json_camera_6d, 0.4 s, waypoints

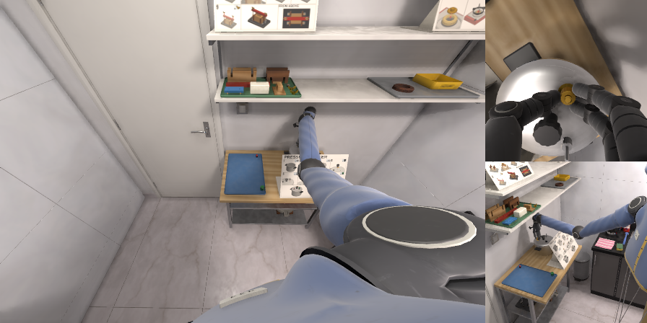R 441 -136 1247, 0 71 71, 59 -57 57, 14, tips 0 -19 175, 15 18 177, -15 17 177. Base. Head -26 44. Camera 951, 0 -71 -70
{"arm": {"position": [0.441, -0.136, 1.247], "rotation": [-0.805, -0.419, 0.420, 0.593, -0.569, 0.569], "gripper": 0.014, "thumb": [0.000, -0.019, 0.175], "index": [0.015, 0.018, 0.177], "middle": [-0.015, 0.017, 0.177]}, "base": [0.000, 0.000, 0.000], "head": [-0.452, 0.769]}

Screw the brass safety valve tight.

{"arm": {"position": [0.440, -0.138, 1.248], "rotation": [-0.092, -0.705, 0.703, 0.996, -0.066, 0.064], "gripper": 0.000, "thumb": [0.000, -0.013, 0.173], "index": [0.015, 0.015, 0.176], "middle": [-0.015, 0.014, 0.177]}, "base": [0.000, 0.000, 0.000], "head": [-0.450, 0.769]}
